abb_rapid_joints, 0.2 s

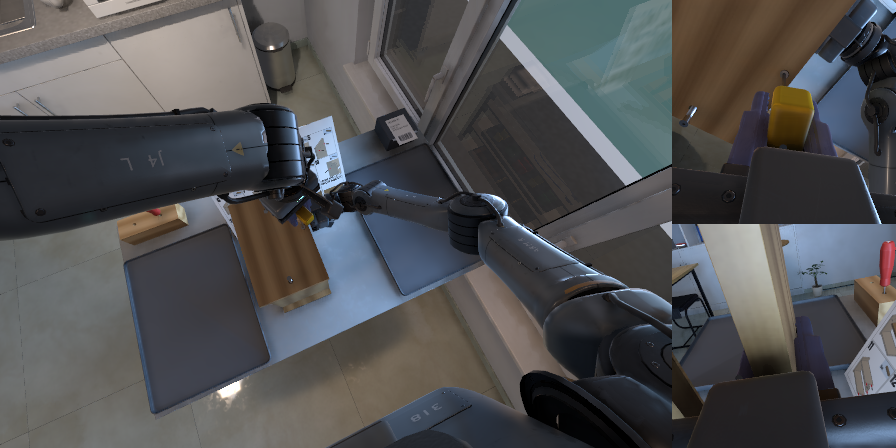R joints 43 20 -85 46 -8 63 37, 505 11 220, 2 100 1, 100 -2 0, 20. L joints 125 -7 -132 99 -39 28 -141, 435 -36 417, -1 -1 -100, 39 -92 0, 26. Torso joints 658. Base. Camera 209 -21 963, 30 -13 -94, -40 -92 0
T_ROB_R: MoveAbsJ [42.6,19.5,-85.0,46.2,-7.8,62.5,37.4], vmax, fine, tool0;
T_ROB_R: g_MoveTo 20.2;
T_ROB_L: MoveAbsJ [125.0,-7.0,-132.3,99.4,-38.6,28.1,-141.0], vmax, fine, tool0;
T_ROB_L: g_MoveTo 25.6;
Set_torso [658.2];
Set_base [0.0,0.0,0.0];

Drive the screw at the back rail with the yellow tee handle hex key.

T_ROB_R: MoveAbsJ [42.9,19.5,-85.3,46.1,-8.0,62.7,37.5], vmax, fine, tool0;
T_ROB_R: g_MoveTo 0.1;
T_ROB_L: MoveAbsJ [125.5,-7.0,-132.1,100.0,-39.0,27.7,-140.7], vmax, fine, tool0;
T_ROB_L: g_MoveTo 0.0;
Set_base [-0.1,0.0,0.0];
